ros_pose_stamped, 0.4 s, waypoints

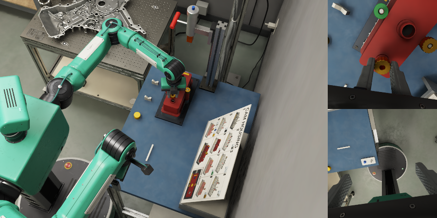R 501 -18 523, 0 0 -100, 0 -100 0, 110. L 487 514 155, 0 0 -100, 92 39 0, 26. Base. Camera 747 -351 1672, -16 45 -88, 94 34 1
right_pose: {position: {x: 0.5009, y: -0.0177, z: 0.5235}, orientation: {x: 1.000, y: 0.000, z: -0.001, w: 0.001}}
right_gripper: {position: 0.1100}
left_pose: {position: {x: 0.4868, y: 0.5142, z: 0.1554}, orientation: {x: -0.552, y: -0.834, z: 0.003, w: 0.000}}
left_gripper: {position: 0.0262}
base: {forward: 0.0000, left: 0.0000, turn_left: 0.000}

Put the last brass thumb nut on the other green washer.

right_pose: {position: {x: 0.5007, y: -0.0178, z: 0.5236}, orientation: {x: 1.000, y: 0.000, z: -0.001, w: 0.001}}
left_pose: {position: {x: 0.4551, y: 0.5587, z: 0.1642}, orientation: {x: -0.337, y: -0.941, z: 0.001, w: 0.004}}
left_gripper: {position: 0.0000}
base: {forward: -0.0001, left: 0.0000, turn_left: 0.000}
